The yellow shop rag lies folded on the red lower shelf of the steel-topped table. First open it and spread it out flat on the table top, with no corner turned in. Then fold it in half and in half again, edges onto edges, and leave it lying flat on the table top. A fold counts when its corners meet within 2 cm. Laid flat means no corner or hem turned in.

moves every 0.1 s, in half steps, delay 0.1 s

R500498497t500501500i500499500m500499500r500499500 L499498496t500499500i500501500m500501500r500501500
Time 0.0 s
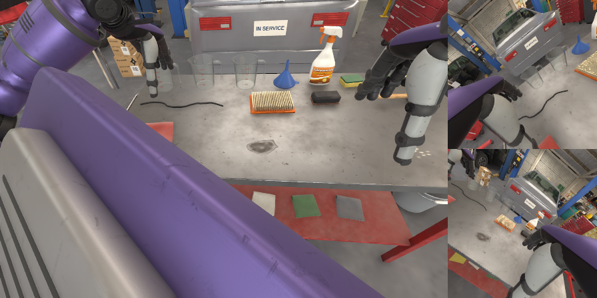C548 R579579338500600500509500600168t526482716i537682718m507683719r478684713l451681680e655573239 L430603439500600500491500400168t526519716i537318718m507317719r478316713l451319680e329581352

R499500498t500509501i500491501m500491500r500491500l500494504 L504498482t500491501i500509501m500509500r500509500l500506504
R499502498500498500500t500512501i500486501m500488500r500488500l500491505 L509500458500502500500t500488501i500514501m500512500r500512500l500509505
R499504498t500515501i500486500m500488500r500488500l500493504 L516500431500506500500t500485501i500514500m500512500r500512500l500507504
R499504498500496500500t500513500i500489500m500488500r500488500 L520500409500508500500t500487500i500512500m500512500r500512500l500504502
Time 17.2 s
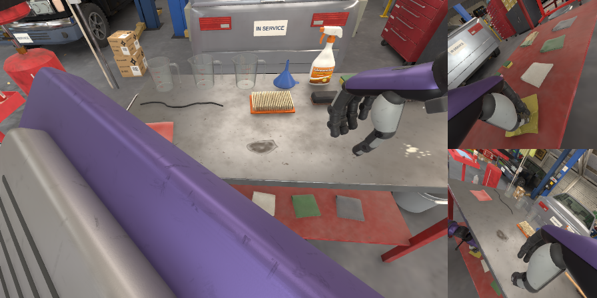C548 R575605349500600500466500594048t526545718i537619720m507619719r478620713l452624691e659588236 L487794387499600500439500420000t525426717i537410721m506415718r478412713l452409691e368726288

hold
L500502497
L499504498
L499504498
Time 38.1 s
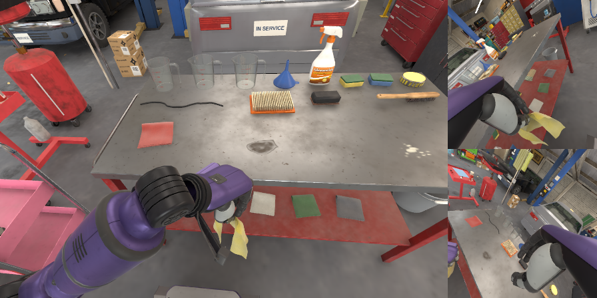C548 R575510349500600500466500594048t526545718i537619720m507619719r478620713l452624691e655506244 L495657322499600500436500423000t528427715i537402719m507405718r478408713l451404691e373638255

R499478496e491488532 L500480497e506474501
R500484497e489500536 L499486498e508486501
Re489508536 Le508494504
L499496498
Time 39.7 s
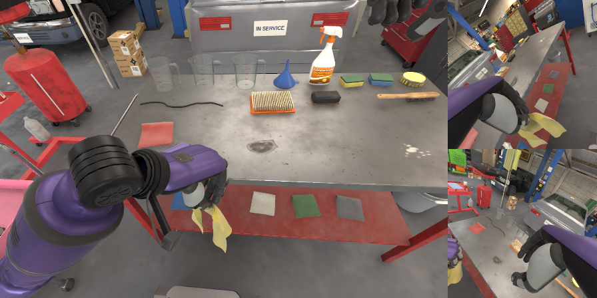C548 R569535348479598494476500597048t526545718i537619720m507619719r478620713l452624691e660512227 L478635323501600502436502423000t528427715i537402719m507405718r478408713l451404691e360630263

R474596489498510521500 L455432506e455442620
R469596488498510521500 L462430508495504504500e463432622
R464596489497510520500 L471428511e467424621
R459594488499510518500 L477426512495504504500e481426609
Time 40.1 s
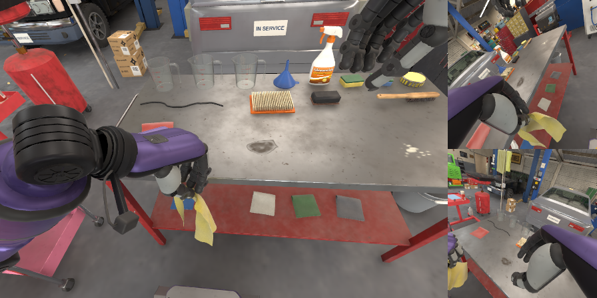C548 R562557347463593493482500598048t526545718i537619720m507619719r478620713l452624691e661513215 L468621324501600502435502424000t528427715i537402719m507405718r478408713l451404691e348619285

R458590486500508517500 L482422513495506504500e498438586
R455590486501508519500 L486422511497506502500e496432582
R455590486500510520500 L487422512e482414593
R455590486499508518500 L483422515500504503500e468400595
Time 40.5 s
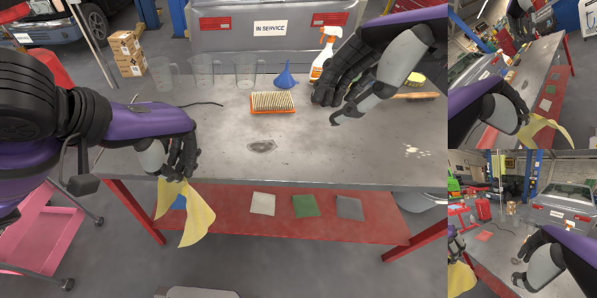C548 R551576345450587493487500599048t526545718i537619720m507619719r478620713l452624691e661515212 L464605327501600501433501426000t528427715i537402719m507405718r478408713l451404691e345606304

R453590487500508517500 L483422515498506501500e461394588
R456586488500508517500 L486426511497506500500e457392576
R461580487499508516500 L486432508e454394566
R470562490498506511500 L490444507497502500500e457408549
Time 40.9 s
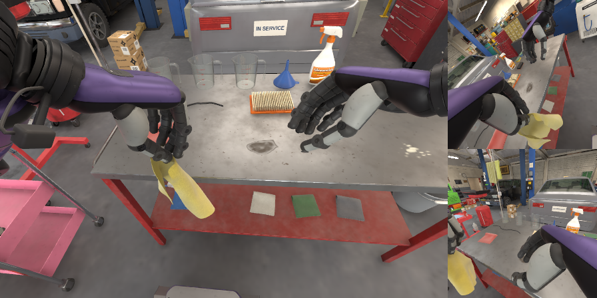C548 R542593344440580494491500600048t526545718i537619720m507619719r478620713l452624691e661520213 L460591330500600501431501428000t528427715i537402719m507405718r478408713l451404691e339584323

R478544491499506508500 L494458505497502500500e462428533
R488522494 L496478501e471460514
hold
hold
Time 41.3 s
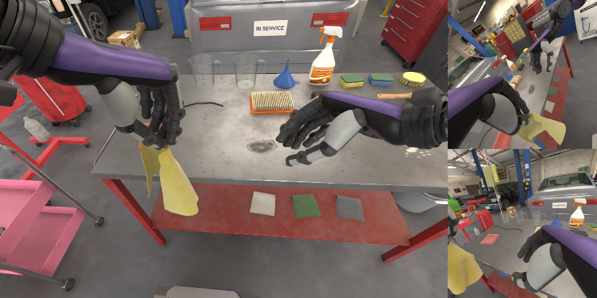C548 R535606343432573496494500600048t526545718i537619720m507619719r478620713l452624691e660524215 L458581332500600500430500429000t528427715i537402719m507405718r478408713l451404691e334568332

L500496497
hold
hold
hold
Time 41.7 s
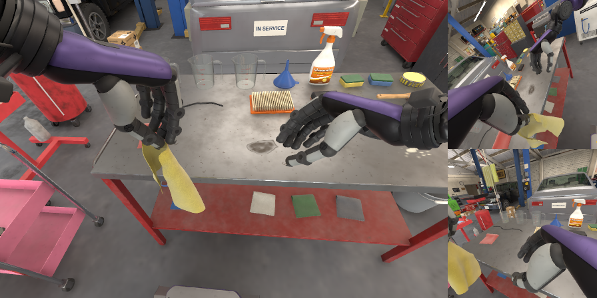C548 R535605342433574496495500600048t526545718i537619720m507619719r478620713l452624691e660524215 L458581332500600500430500429000t528427715i537402719m507405718r478408713l451404691e333568332

hold
hold
R499498496 L501498494
R498498494
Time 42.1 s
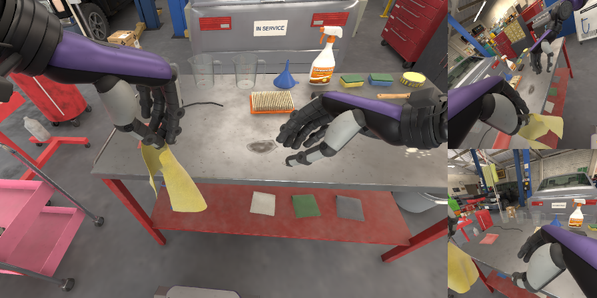C548 R535605342433574496495500600048t526545718i537619720m507619719r478620713l452624691e660524215 L458581332500600500430500429000t528427715i537402719m507405718r478408713l451404691e333568331

hold
hold
hold
hold
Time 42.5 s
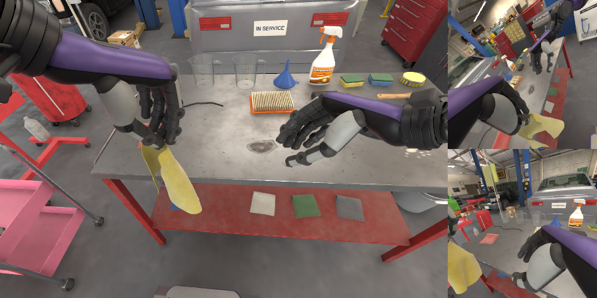C548 R535605342433574496495500600048t526545718i537619720m507619719r478620713l452624691e660524215 L458581332500600500430500429000t528427715i537402719m507405718r478408713l451404691e334568332

hold
hold
hold
hold
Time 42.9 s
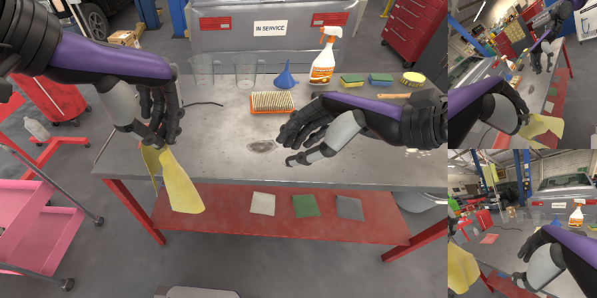C548 R535605342433574496495500600048t526545718i537619720m507619719r478620713l452624691e660524215 L458581332500600500430500429000t528427715i537402719m507405718r478408713l451404691e334568332

hold
hold
hold
hold
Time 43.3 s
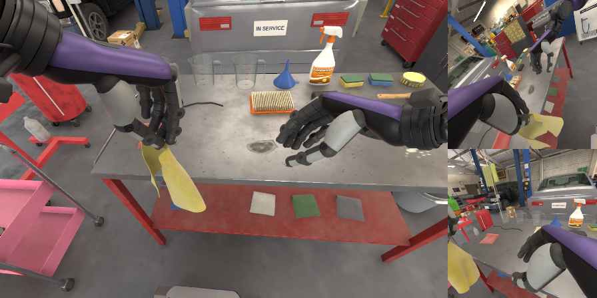C548 R535605342433574496495500600048t526545718i537619720m507619719r478620713l452624691e660524215 L458581332500600500430500429000t528427715i537402719m507405718r478408713l451404691e334568332

hold
hold
hold
hold
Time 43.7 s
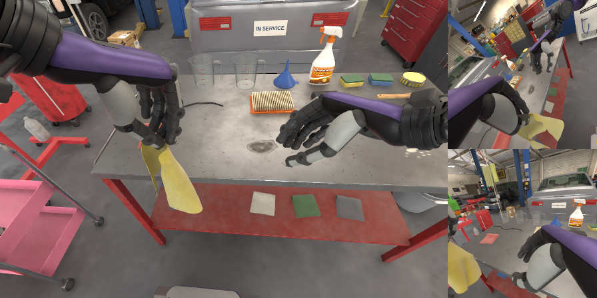C548 R535605342433574496495500600048t526545718i537619720m507619719r478620713l452624691e660524215 L458581332500600500430500429000t528427715i537402719m507405718r478408713l451404691e334568332

hold
hold
hold
hold
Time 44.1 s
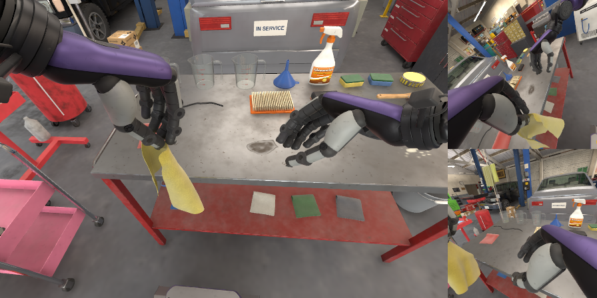C548 R535605342433574496495500600048t526545718i537619720m507619719r478620713l452624691e660524215 L458581332500600500430500429000t528427715i537402719m507405718r478408713l451404691e334568332

hold
hold
hold
hold
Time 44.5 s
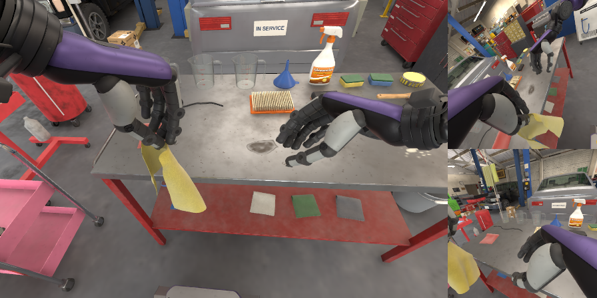C548 R535605342433574496495500600048t526545718i537619720m507619719r478620713l452624691e660524215 L458581332500600500430500429000t528427715i537402719m507405718r478408713l451404691e334568332

hold
hold
hold
hold
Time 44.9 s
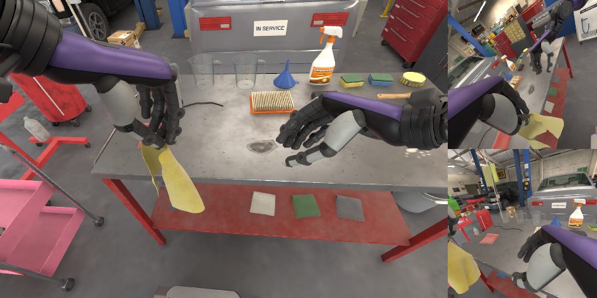C548 R535605342433574496495500600048t526545718i537619720m507619719r478620713l452624691e660524215 L458581332500600500430500429000t528427715i537402719m507405718r478408713l451404691e334568332

hold
hold
hold
hold
